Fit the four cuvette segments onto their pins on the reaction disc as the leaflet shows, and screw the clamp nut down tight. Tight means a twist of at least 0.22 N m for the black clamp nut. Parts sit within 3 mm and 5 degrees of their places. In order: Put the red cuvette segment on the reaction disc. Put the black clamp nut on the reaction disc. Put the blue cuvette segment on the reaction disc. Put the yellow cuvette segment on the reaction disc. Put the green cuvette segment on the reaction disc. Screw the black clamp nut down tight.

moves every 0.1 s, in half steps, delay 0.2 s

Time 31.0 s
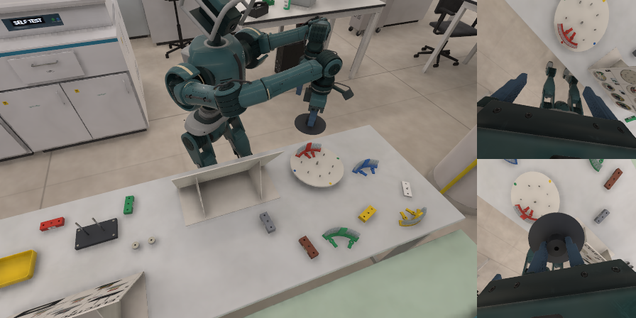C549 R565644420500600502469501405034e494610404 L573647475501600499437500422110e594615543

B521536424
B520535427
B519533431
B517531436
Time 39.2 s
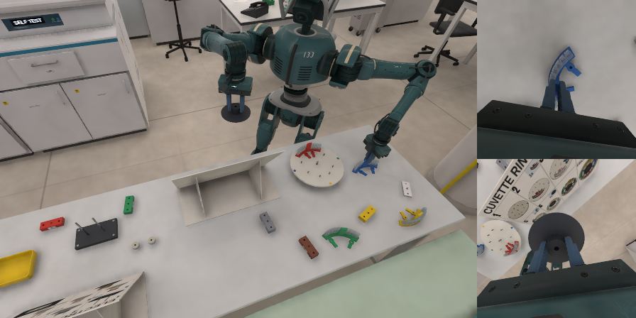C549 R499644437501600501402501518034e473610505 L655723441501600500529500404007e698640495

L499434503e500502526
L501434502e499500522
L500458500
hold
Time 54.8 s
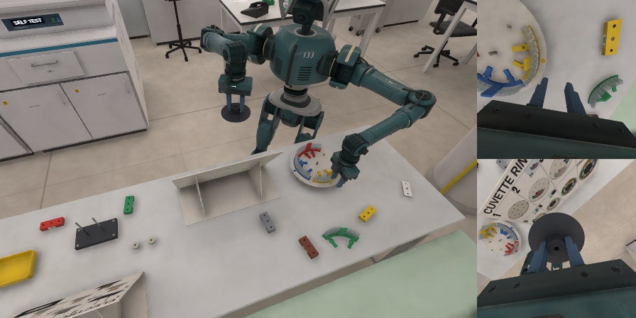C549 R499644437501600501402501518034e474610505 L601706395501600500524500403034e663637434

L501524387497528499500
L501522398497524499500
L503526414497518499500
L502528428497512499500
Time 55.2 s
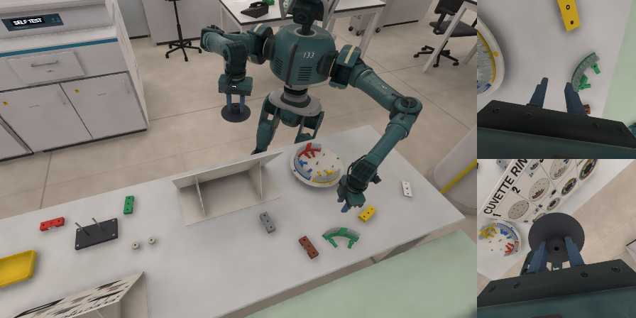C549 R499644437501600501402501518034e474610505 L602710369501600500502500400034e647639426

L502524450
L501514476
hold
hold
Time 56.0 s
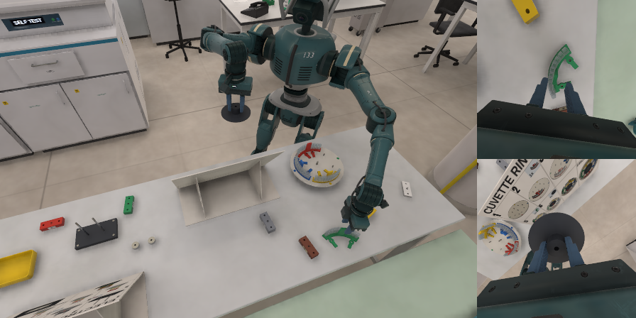C549 R499644437501600501402501518034e474610505 L602715353501600499493499400034e629645422

L500530500500500500466
L500518500
hold
hold
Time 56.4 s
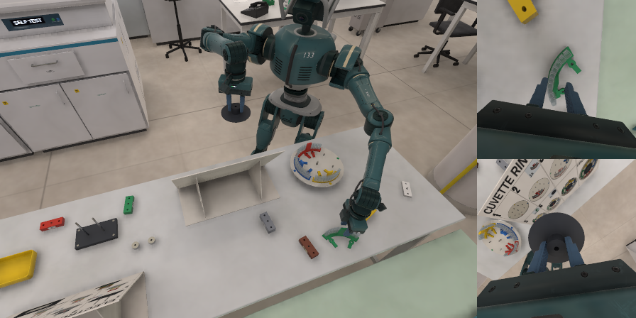C549 R499644437501600501402501518034e474610505 L603722354501600499493499400031e628649422

L500500500
hold
L498496501
L494476509
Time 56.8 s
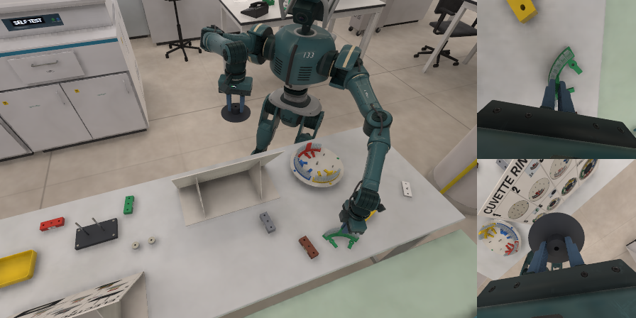C549 R499644437501600501402501518034e474610505 L603723354501600499493499400007e628649422

L491454520500502500500
L484436536500518500500
L476430548503538501500
L476436548502558499500
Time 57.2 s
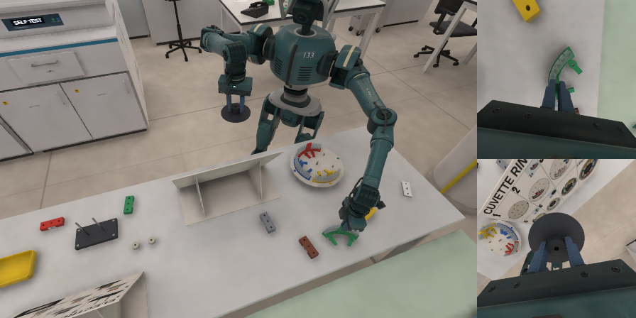C549 R499645437501600501402501518034e474610505 L602718356501600499492499400007e632646423

L477448543502570499500
L479456539502576499500
L477458538503576501500
L478458540501574502500
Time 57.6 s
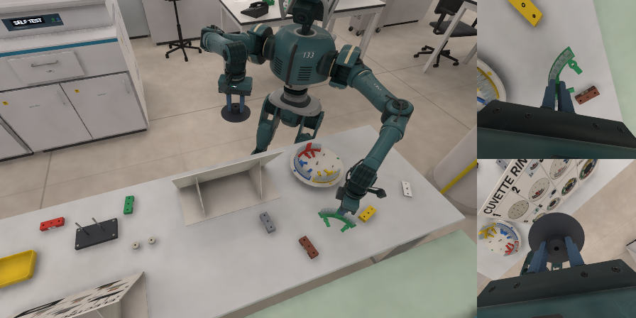C549 R499644437501600501402501518034e474610505 L597705365501600499456499410007e642638424

L479460541500570500500e519480507
L479462541500552500500e512480504
L479466539502530499500e507484503
L487478525502514499500e504490502
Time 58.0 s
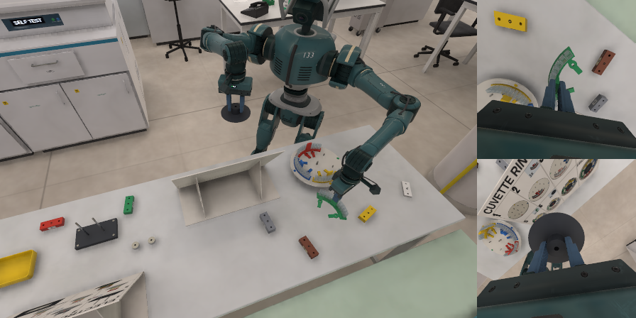C549 R499644437501600501402501518034e474610505 L592696373500600498416499446007e646634426

hold
hold
hold
L502500499500510500500
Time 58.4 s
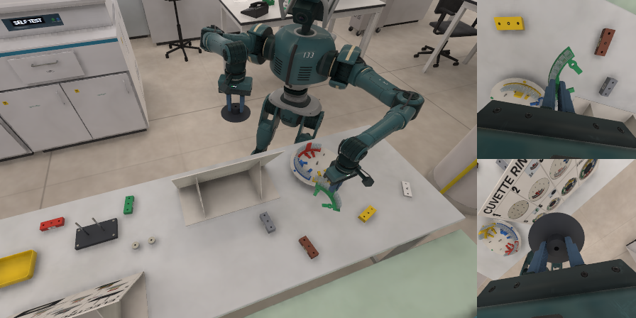C549 R499644437501600501402501518034e474610505 L589691378501600499409500459007e647632426

L506500499500524500500
L508500497500536500500
L510498496500544500500
L512496497500538500500
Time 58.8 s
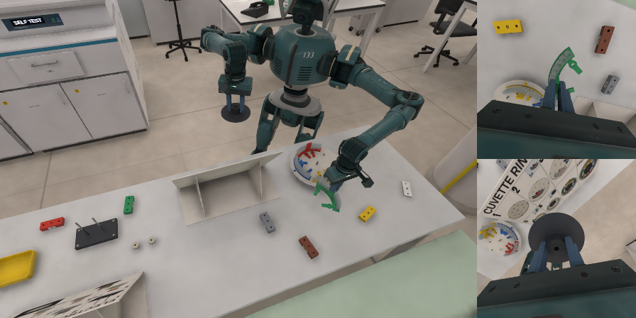C549 R499644437501600501402501518034e474610505 L590691378500600499406500467007e647632426

L514496496500526500500
L511498498500514500500
hold
hold
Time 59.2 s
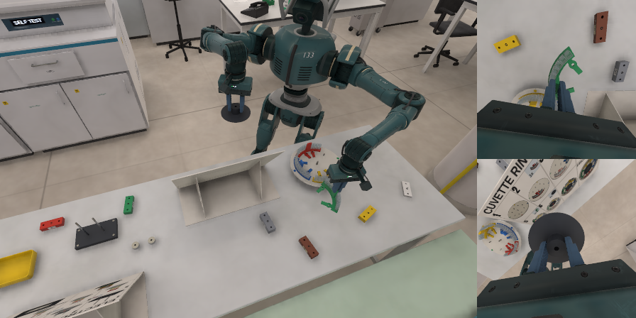C549 R499644437501600501402501518034e474610505 L592691377500600499400500492007e649632427

hold
B499501504
B495502516
B489504533
B484506550
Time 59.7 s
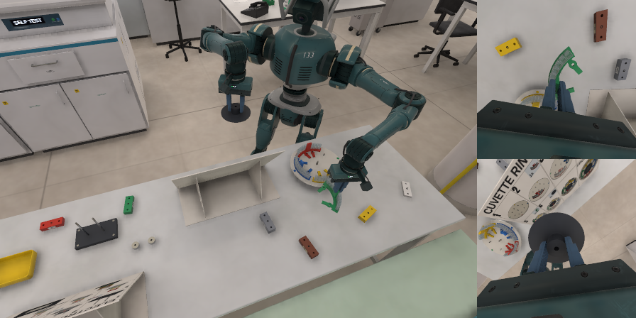C549 R500645437502600501402501518034e474610504 L593691377500600499400500494007e650632427

B481507562
B479508567
B478508567
B480507563
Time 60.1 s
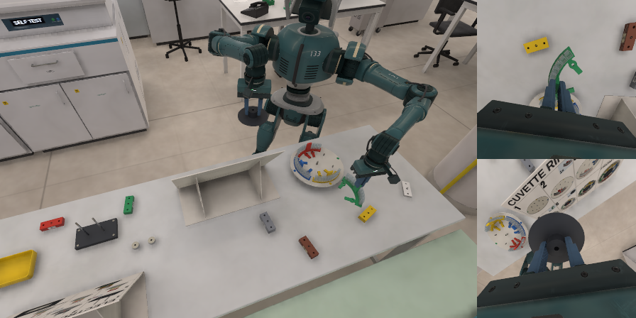C549 R519644432501600501400501504034e484610495 L619691385500600499402500481007e669632442

B483506553
B488505539
B494503522
L498500498
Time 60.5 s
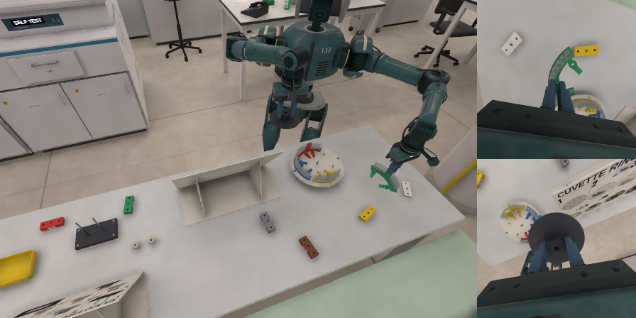C549 R547644429501600501401501486034e501610484 L654691401500600499407499463007e692633466

hold
hold
hold
hold
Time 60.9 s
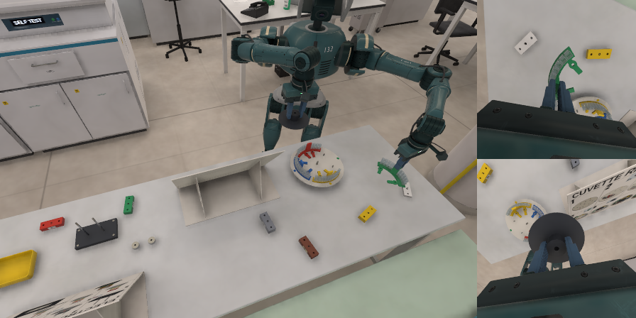C549 R552645428501600501402501482034e504610482 L660691405500600499408500460007e696633471

hold
hold
L479504518
L457508539500502500500
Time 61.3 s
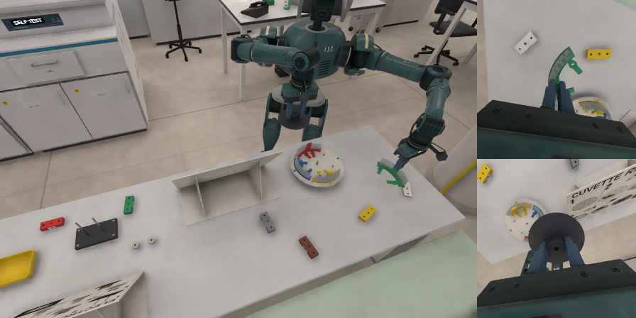C549 R552644428501600501402501482034e504610482 L660691405500600499408500460007e696633471

L434508558500504500500
L418508569500506500500
L411514575500506500500
L409520577502508502500
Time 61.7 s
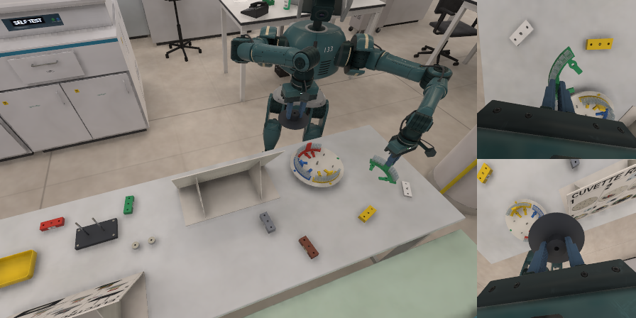C549 R552644428501600501402501482034e504610482 L652692412501600499408500461007e697633472

L407524578502508502500e478502480
L403526576e466500472
L410532573500504500500e464504471
L421536567
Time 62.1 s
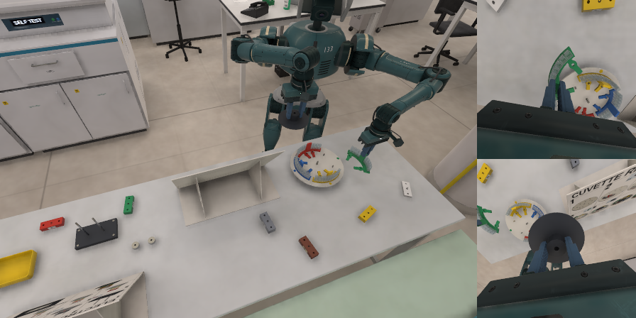C549 R552644428501600501402501482034e504610482 L633696428501600499406500466007e695634470

L447538549
L469540531
L488524513
L496508503
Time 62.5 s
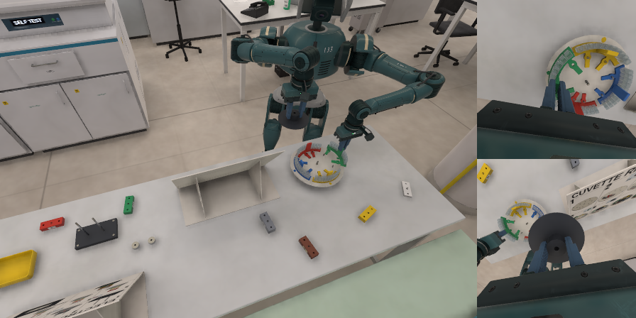C549 R552644428501600501402501482034e504610482 L617703441501600499405500468007e687635464

hold
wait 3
L502502500
L502506500
L502510500
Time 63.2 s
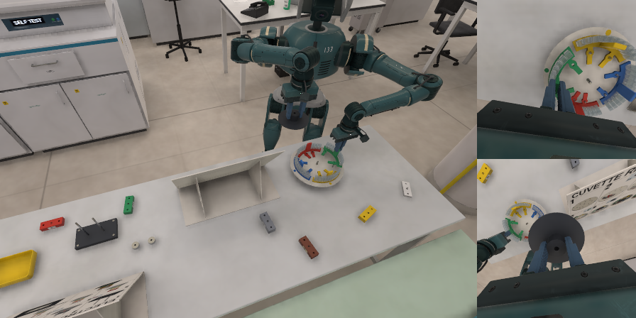C549 R552644428501600501402501482034e504610482 L615706443501600499405500468007e686637463

L502512500
L500512500
L500512500
L500510500
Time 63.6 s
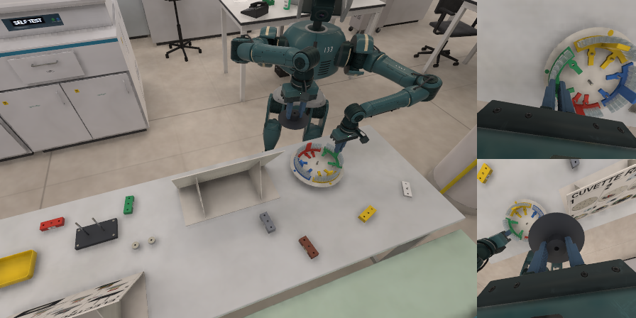C549 R552644428501600501402501482034e504610482 L616708443501600499405500468007e686638463

L500510500
L500512500
L500512500
L500510500
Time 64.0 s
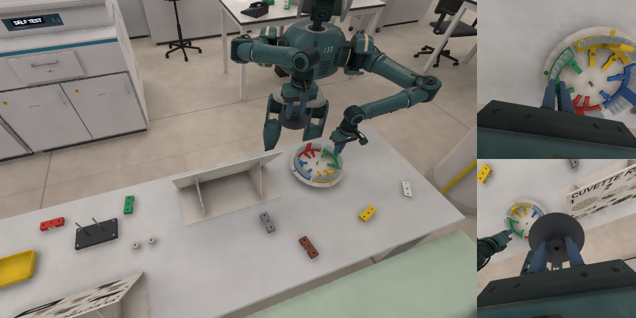C549 R552644428501600501402501482034e504610482 L616711443500600499405500468007e686639463

L500506502
L502502502
L502500502
hold
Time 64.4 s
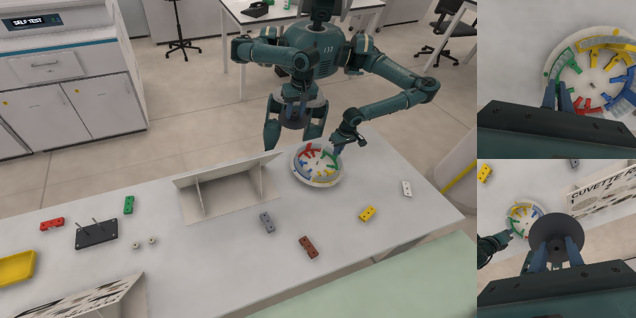C549 R552644428501600501402501482034e504610482 L615713443500600499405500468007e685640463

hold
R517522505500498500500 L502498502502500500527
R534548507500494500500 L504494501
R551574508500486500500 L513472502
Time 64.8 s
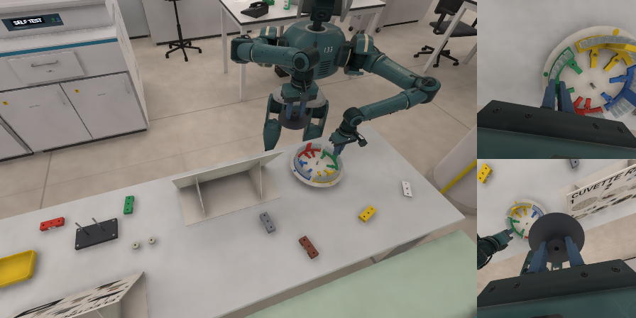C549 R552645428501600501402501482034e504610482 L616713443500600499405500468007e686640463

R559588511500480500500 L525452505
R566596515500476500500 L558444517
R571598521500474500500 L591450527
R572602522500474500500 L613466537e594488592
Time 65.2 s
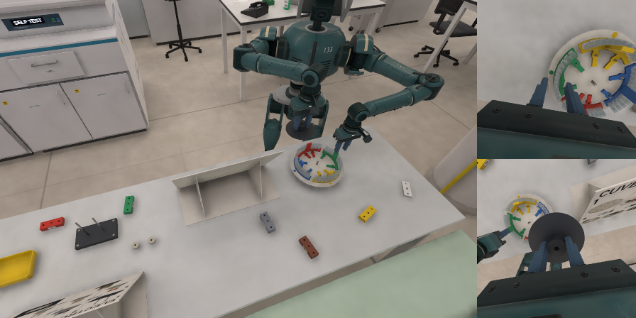C549 R563661430501600501404501471034e507617479 L620706444500600499405500468034e689638465

R574604522498474500500 L616480542e588496603
R573606518498474498500 L599490535
R572608514500476498500 L573496526
R567610511500484500500 L540500515
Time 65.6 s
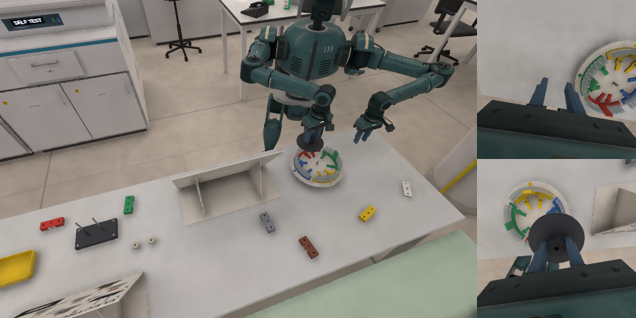C549 R578683435500600501412500453034e514626475 L643699452500600499405499468034e707635483

R561604508500492500500
R544586506 L502500500
R523564504
R509536502
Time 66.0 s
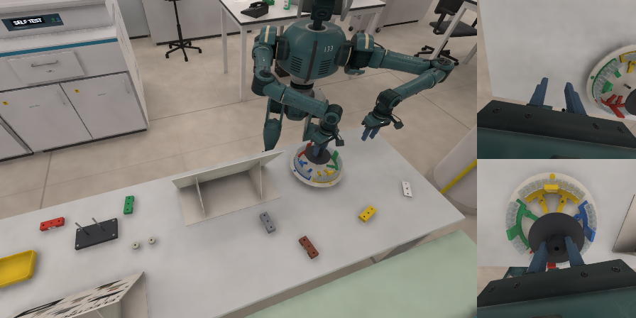C549 R592706437500600501417501444034e526639472 L650699454500600499405500468034e713636494

hold
hold
hold
hold
hold
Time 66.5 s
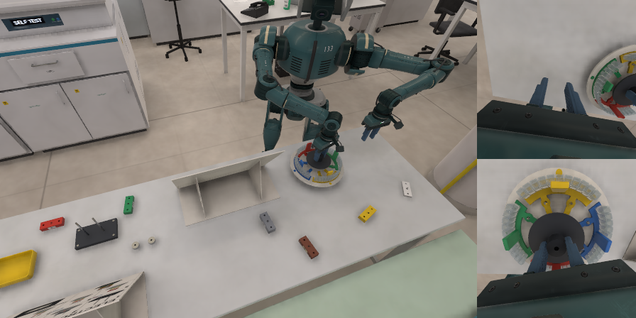C549 R594712438500600501417501445034e529644472 L650699454500600499405500468034e713636493

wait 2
R500500498
R497504496
R499508496
R500510498
R500510500
R500512500
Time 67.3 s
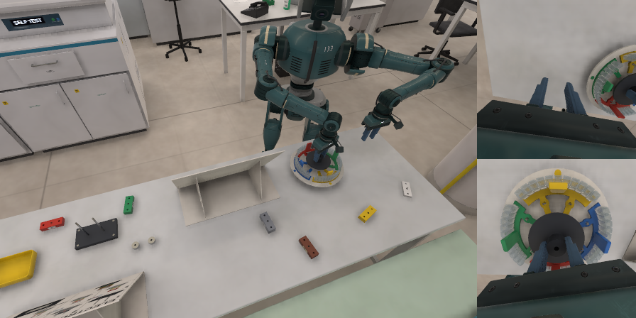C549 R594713437500600501417501445034e529644472 L650699454500600499405500468034e713636493

R500512498
R500512498
R502512500
R502512500
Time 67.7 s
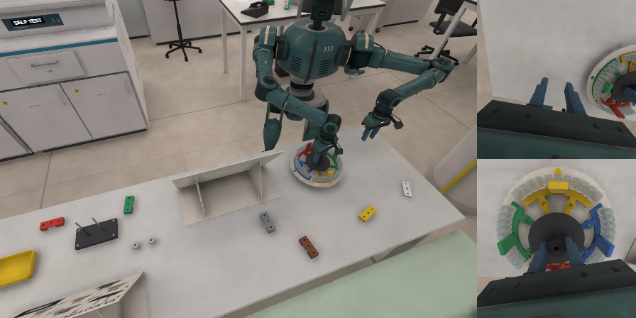C549 R594716437500600501417501445034e530646472 L650699454500600499405500468034e713636493

R502508500
hold
hold
R502504498500548500500
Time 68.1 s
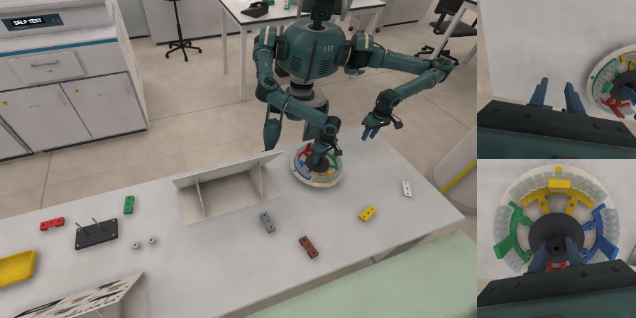C549 R594718437500600501417501445034e530647473 L650699454500600499405500468034e713636493

R502504498500596500500
R502504498500618500500
R502504498500620500500
R502504498500620500500
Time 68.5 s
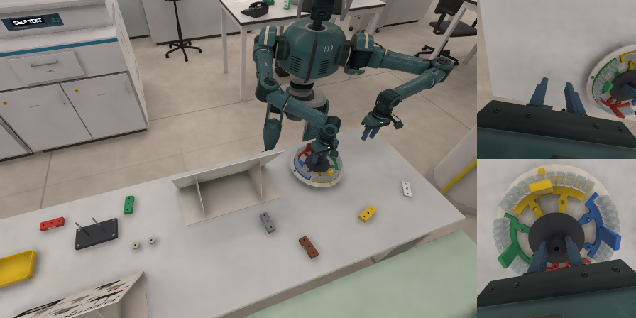C549 R594718437500600501403501475033e531647473 L650699454500600499405500468034e713636493

R501502496500620500500
R501502496500622500500
R501502496500622500500
R503502495500620500500e502496500
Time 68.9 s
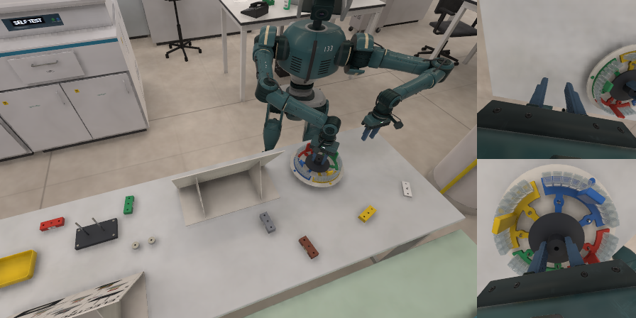C549 R595718436501600500418501557033e530647473 L650699454500600499405500468034e713636493

R503502495500620500500
R503504495500622500500
R503504495500622500500
R503504495500622500500
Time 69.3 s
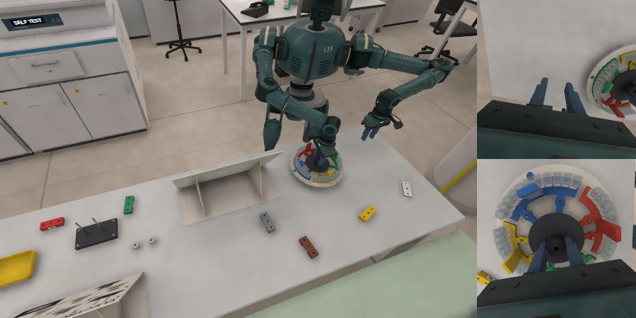C549 R594718436501600500491501600033e530647472 L650699454500600499405500468034e713637493

R503504495498620500500
R503504493498620500500
R501504494498620500500
R501504494498622500500
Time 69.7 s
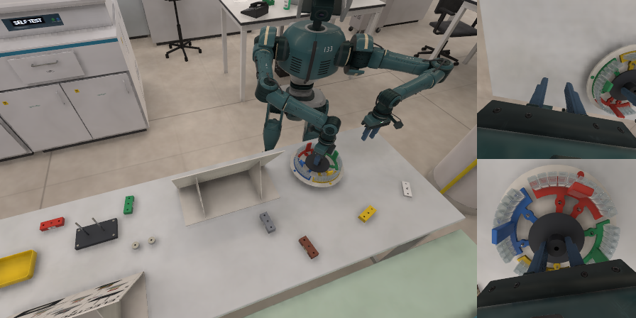C549 R594718435500600499571500571033e530647472 L650699454500600499405500468034e713637493

R501504494498622500500
R501504494498622500500
R501504494500620500500
R501504494500620500500
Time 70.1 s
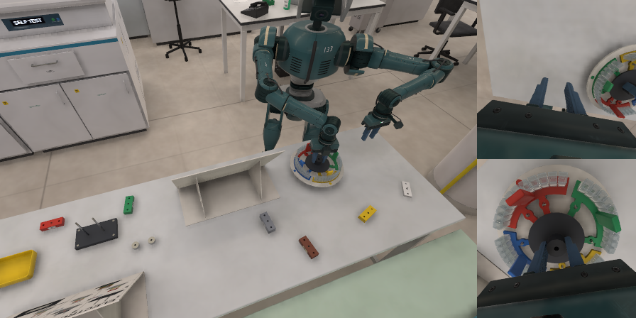C549 R593718436500600500600500491033e530648473 L650699454500600499405500468034e713637493

R501504494500622500500
R499504494500622500500
R499504496500614500514
R499504496500572500512
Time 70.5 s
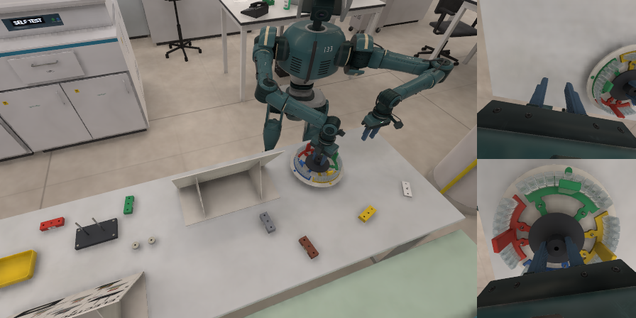C549 R593718436500600500557500418033e530648473 L650699454500600499405500468034e713637493

R500504498502528500500
L500500500
R500500502500492500500
R500500500500450500500
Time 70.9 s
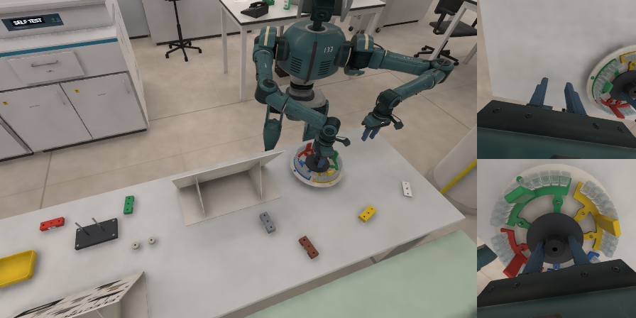C549 R593718436500600501507501400045e530649473 L650699454500600500405500468034e713637493

R500500498500408500500
R500500500498386500500
R500500502498380500500
R498500500500380500500
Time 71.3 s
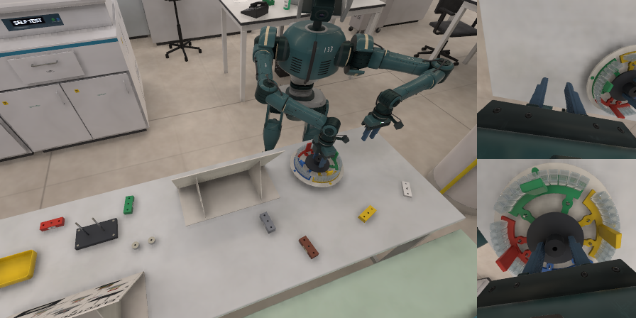C549 R593718436499600501540501408045e530649473 L650699454500600499405500468034e713637493

R500500500500380500500
R500500500500382500500
R500500500500380500500
R500500500500380500500
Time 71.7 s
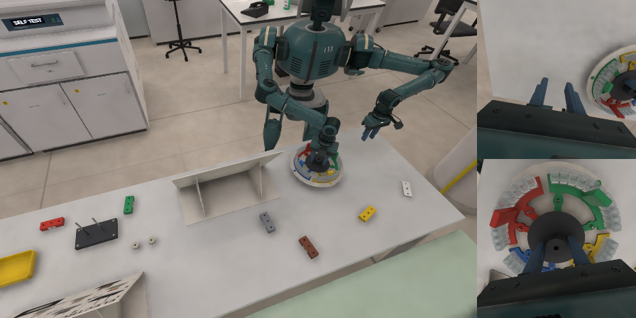C549 R593718435499600500596500471045e530648473 L650699454500600499405500468034e713637493

R500500500500380500500
R500500500500380500500
R500500500500380500500
R500500500500380500500
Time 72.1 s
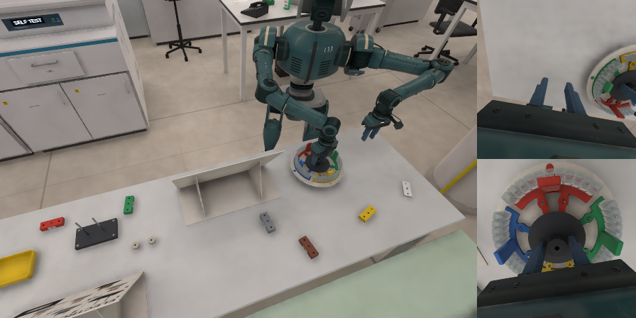C549 R594718435500600499584501555045e530648473 L650699454500600500405500468034e713637493

R500498500500380500500
R500500500500382500500
R500500500500382500500
R500500500500380500500
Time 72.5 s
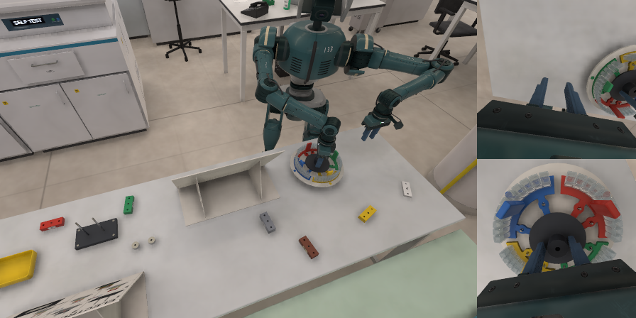C549 R594718435500600499511501599045e530648473 L650699454500600499405500468034e713637493

R502500500500380500500
R500500500500380500500
R500500500500380500500
R498500500500380500500
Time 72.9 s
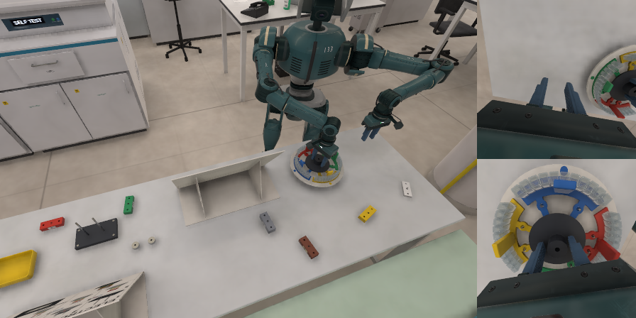C549 R595718436501600500431501573045e530647473 L650699454500600499405500468034e713637493

R500500500500382500500
R500500500500382500500
R502500500500388500460
R500500500500428500460
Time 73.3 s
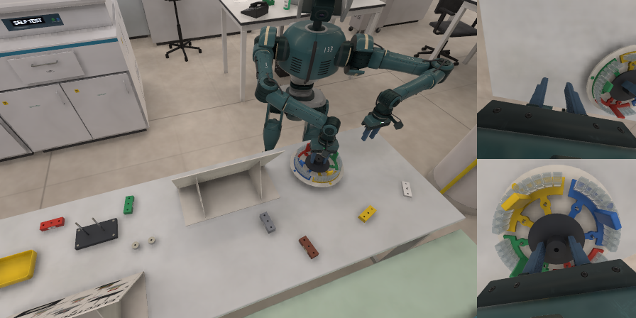C549 R594718437501600500400501494045e530647472 L650699454500600499405500468034e713637493

R500500500500472500460
R500500500500496500464
hold
hold
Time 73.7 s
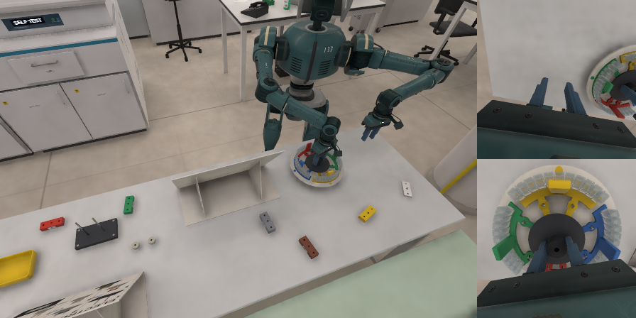C549 R594718437501600501417501444035e530647472 L650699454500600499405500468034e713637493

R498500500500508500500
R498500500500548500500
R498500500500592500500
R498500500500616500500
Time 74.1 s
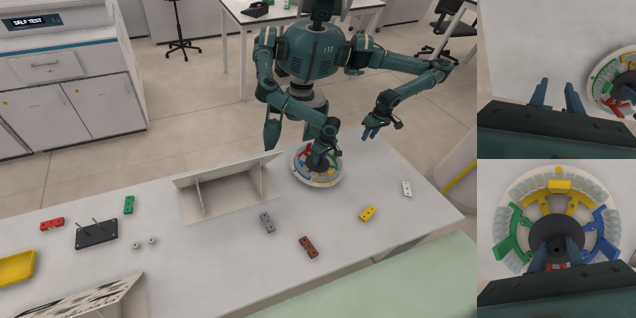C549 R594718437501600501416501446034e530647472 L650699454500600499405500468034e713637493

R500500500500620500500
R500500500502620500500
R500500500502618500500
R502500500502618500500
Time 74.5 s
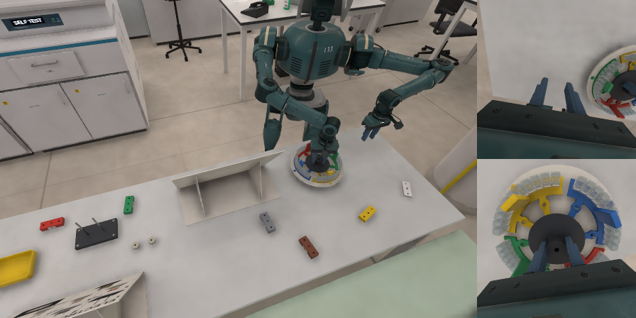C549 R594718437501600500402501519034e530647473 L650699454500600499405500468034e713637493

R502500500502620500500
R502500500500620500500
R504500497500620500500e506494499
R504500497500620498500
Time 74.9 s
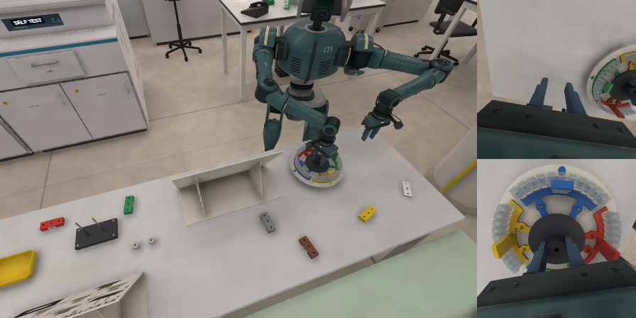C549 R594718436501600499451501587034e530648473 L650699454500600499405500468034e713637493

R504500497500620498500
R504500497500620498500
R503500495500618498500
R503500495500618498500
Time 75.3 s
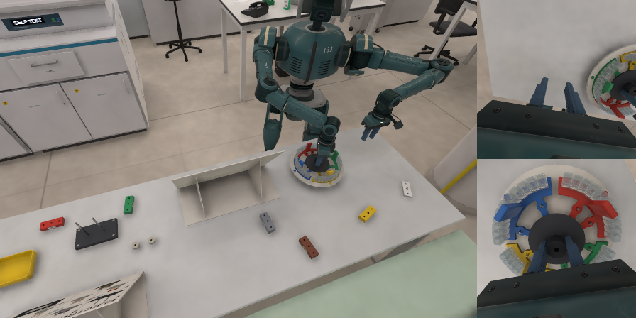C549 R594718436500600499535501594034e530647472 L650699454500600499405500468034e713637493

R503500495500620498500
R503500493500620498500
R501500494500620498500
R501500494500620498500
